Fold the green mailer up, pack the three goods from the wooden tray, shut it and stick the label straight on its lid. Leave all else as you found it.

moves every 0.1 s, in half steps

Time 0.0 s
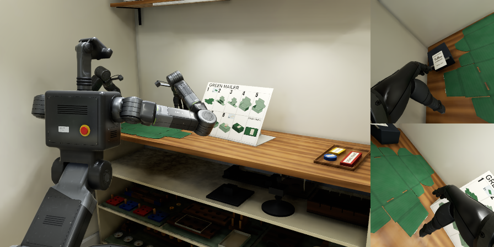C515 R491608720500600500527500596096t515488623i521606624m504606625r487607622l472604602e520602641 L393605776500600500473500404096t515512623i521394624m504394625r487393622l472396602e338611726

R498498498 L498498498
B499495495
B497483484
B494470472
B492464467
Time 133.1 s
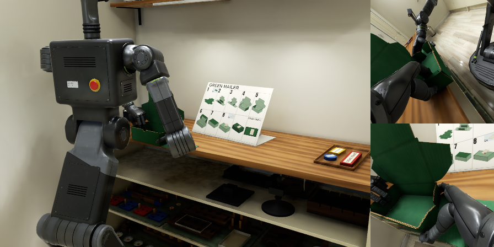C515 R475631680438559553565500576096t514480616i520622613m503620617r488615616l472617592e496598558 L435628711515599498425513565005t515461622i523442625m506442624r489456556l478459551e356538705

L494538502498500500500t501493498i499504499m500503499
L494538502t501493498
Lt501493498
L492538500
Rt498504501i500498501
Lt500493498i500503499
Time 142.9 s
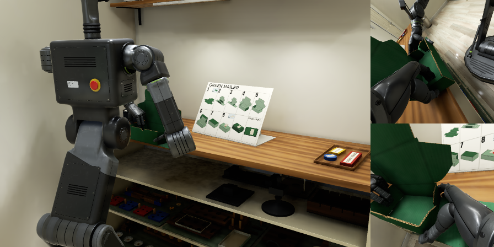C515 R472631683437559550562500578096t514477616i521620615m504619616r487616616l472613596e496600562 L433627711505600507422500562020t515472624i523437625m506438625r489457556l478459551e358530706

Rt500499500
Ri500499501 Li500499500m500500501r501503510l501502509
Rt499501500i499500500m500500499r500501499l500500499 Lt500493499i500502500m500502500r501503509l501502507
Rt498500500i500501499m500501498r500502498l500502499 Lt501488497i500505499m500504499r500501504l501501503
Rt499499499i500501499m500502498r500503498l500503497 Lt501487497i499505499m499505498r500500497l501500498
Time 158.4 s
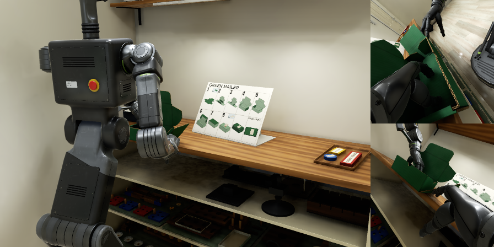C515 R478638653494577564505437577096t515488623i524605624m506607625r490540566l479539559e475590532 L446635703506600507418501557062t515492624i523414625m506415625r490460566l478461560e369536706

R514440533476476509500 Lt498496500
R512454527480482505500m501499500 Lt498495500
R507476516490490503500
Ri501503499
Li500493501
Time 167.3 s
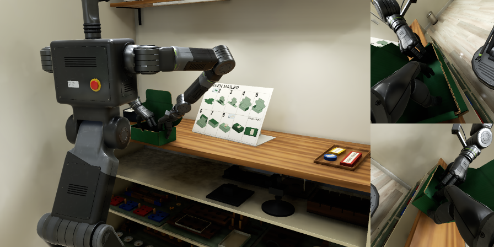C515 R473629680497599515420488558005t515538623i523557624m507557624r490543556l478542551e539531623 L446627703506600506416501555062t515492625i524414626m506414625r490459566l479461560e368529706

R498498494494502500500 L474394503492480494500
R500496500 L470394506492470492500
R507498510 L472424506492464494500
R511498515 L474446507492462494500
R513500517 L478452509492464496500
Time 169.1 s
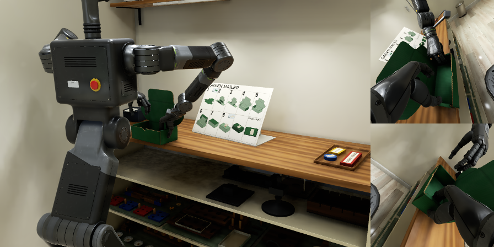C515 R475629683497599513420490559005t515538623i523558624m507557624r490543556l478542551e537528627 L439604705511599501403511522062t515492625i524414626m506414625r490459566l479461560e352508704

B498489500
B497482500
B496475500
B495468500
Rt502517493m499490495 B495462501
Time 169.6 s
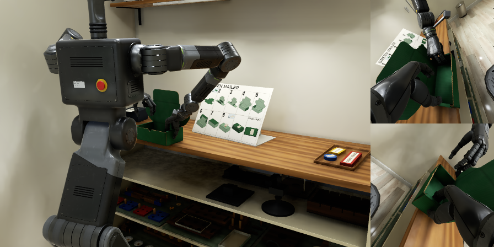C515 R482629678497599513420490559005t515538623i523558624m507557624r490543556l478542551e547528621 L446604700512599501403511522062t515492625i524414626m506414625r490459566l479461560e362508698

L502498498 B494457501
B493452500
B492447500
B491443501
B491441501
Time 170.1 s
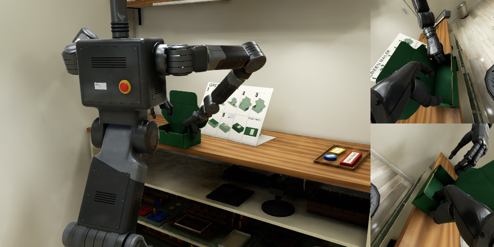C515 R505629665497599513420490559005t516538623i523558624m506557624r490543556l478542551e571528607 L469604687512599501403511522062t515492625i524414626m506414625r490459566l479461560e385508684

B491439500
B490437500
B490435501
B490435501
B490437501
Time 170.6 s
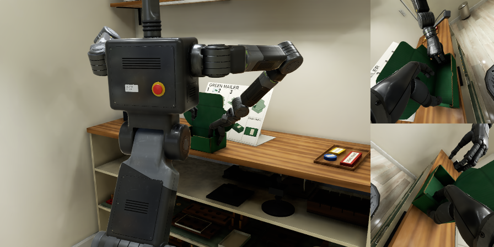C515 R539629646497599513420490559005t516538623i523558624m506557624r490543556l478542551e601528590 L502604668511599501403511521062t515492625i524414626m506414625r490459566l479461560e415508666

B491439501
B491442501
B491445500
B492448500
B493453500
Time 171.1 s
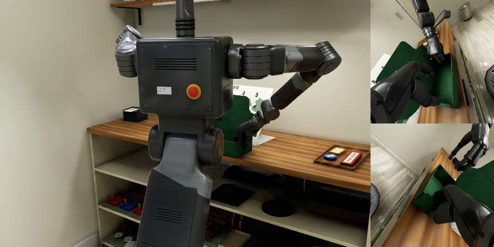C515 R566629630497599513420490559005t516538623i523558624m506557624r490543556l478542551e629528574 L530604652511599501403511521062t515492625i524414626m506414625r490459566l479461560e443508650

B494459501
B495464501
B496471500
B496478500
B497484500
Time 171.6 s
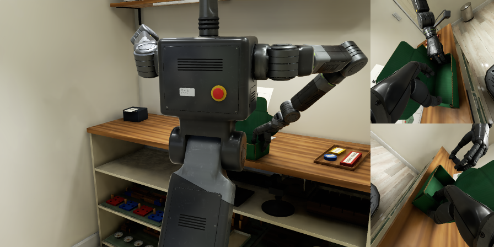C515 R582629621496599513420489559005t516538623i523558624m506557624r490543556l478542551e644528565 L545604643511599501403511521062t515492625i524414626m506414625r490459566l479461560e458508641

R496498498 B499491500
hold
hold
hold
hold
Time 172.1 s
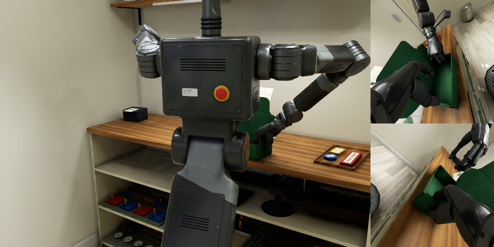C515 R584629620497599513420490559005t516538623i523558624m506557624r490543556l478542551e647528564 L547604642511599501403511521062t515492625i524414626m506414625r490459566l479461560e460508640

hold
R496494498500504498500t501513495i500494498m499492496
R492490498498508496500t500505498i500498499m500497498
R488486499498510496500t500499500i500501500m500501500
R488486499498510496500t500499500i499502500
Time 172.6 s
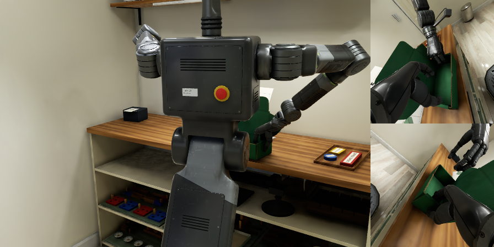C515 R583627620499599512422492562007t516536623i523558624m506557624r490543556l478542551e646528564 L547604641511599501403511521062t515492625i524414626m506414625r490459566l479461560e461508640

R492490498t500499500i500502500m500502500
Rt500498500i500502500m500502500
Rt500495500i500505500m500506500r500500501l500500501
Rt500488501i500512501m500512501r500498503l501498503
Rt500486501i501514501m500514501r500497504l501497504
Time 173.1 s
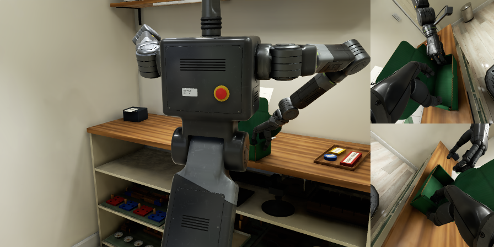C515 R582626620500599511424493564020t515530624i523565624m506565625r490543557l478541552e646527564 L547604642511599501403511521062t515492625i524414626m506414625r490459566l479461560e461508640

R500494498t500497501i501502501m500502501r500497505l500499504 L496498500
R503460490496500496500t500496500i501503500m500503500r500499506l500500503 L482492505500500502500
R509422477494500492500t500493500i500507500m500507500l500500503 L467486512500498506500
R517420473494500492500t500486500i500514500m500514500r500501503 L463484514502498506500
R525446473t500485500i500513500m500514500r500500502e501428480 L468488510502498506500
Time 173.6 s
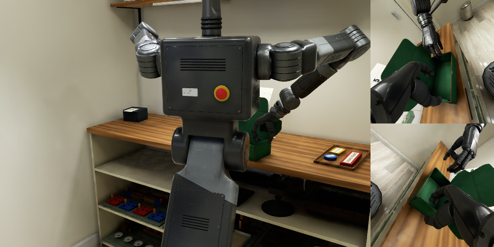C515 R584615617504600509424497564047t515517625i524579625m507578626r490540565l478540558e646513564 L542602644509600502402508520062t515492625i524414626m506414625r490459566l479461560e458505638

R533466474496500498500l501500501e510462467 L474490509
R537472476494500498500l501500501e522480455 L478490509500500504500
R543480476494498500500e525494449 L476490509500500506500
R547488475l500500501e527504444 L477488511
R551498473498498502500e529516438 L476488509500498504500
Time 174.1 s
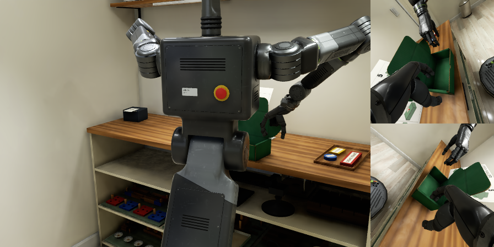C515 R594609611504600505423500564065t515507624i524586625m507587626r490540566l479540559e651509552 L536600646505600502402504520062t515492625i524414626m506414625r490459566l479461560e454502637

R551498471496496502500e534534424 L476490509500498504500
R564498466496496502500e539560398 L469488514502498506500
R586498455494494504500e535580372 L459488520502498508500e471494490
R604500452494494504500e521576375 L453488523500496508500e463500488
R612502456494494504500e509556401 L449488523498494508500e457504486
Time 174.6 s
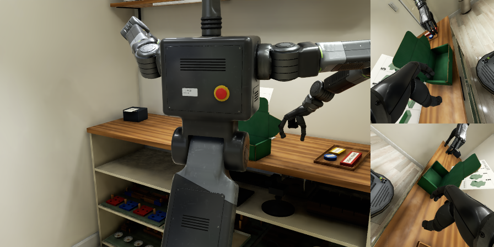C515 R613610602501600501421500562065t515507624i524586625m507587626r490540566l478540559e659523526 L527598651500600503402499518062t515492625i524414626m506414625r490459566l479461560e448500634

R613506476 L449488523498494508500e463504488
R614512496498496500500 L449494523498494508500e463508488
R617518508 L447496525498494508500e463510488
R617520512500496498500 L449496525498494506500e461512486
R617518512500496498500 L449494523498494506500e463514486
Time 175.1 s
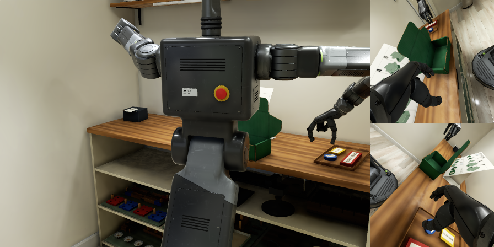C515 R643613600500600500419500559065t515507624i524586625m507587626r490540566l478540559e659529520 L515596657493600502401493512062t515492625i524414626m506414625r490459566l479461560e438502631

R611518510 L449494521498494508500e467516488
R576510506502498500500 L463494514e475514491
R532504502
hold
L498498498
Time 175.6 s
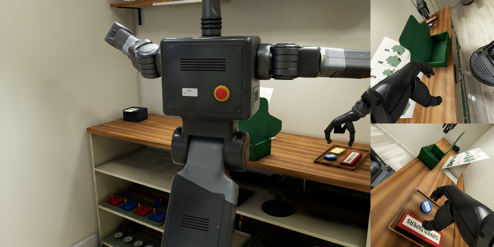C515 R659616601499600501418499558065t515507624i524586625m507587626r490540566l478540559e659531526 L508595660490599501401490510062t515492625i524414626m506414625r490459566l479461560e433505629

hold
R510506497t500501500
R536526500498502498500t500506500i500497500m500497499
R560544501500506498500t500501500i500499500m500499500
R570550498500506500500t500504500i500497500m500498500
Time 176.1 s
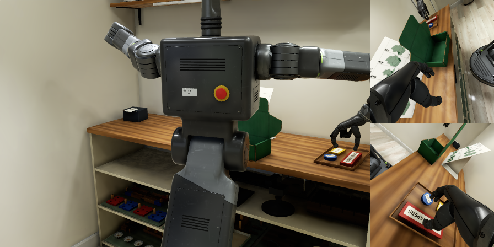C515 R667622601500600500420500560061t515510624i524585625m506585625r490540566l478540559e658535530 L508595660490599501401490510062t515492625i524414626m506414625r490459566l479461560e433505629

R560542497500506500500t500512499i500493500m500494499r500501498l501500498e488550533
R534522496t500502500i500499500m500499500r500501500l501500500
R510506495t500498500m499500500r500500501
Rm500502500
hold
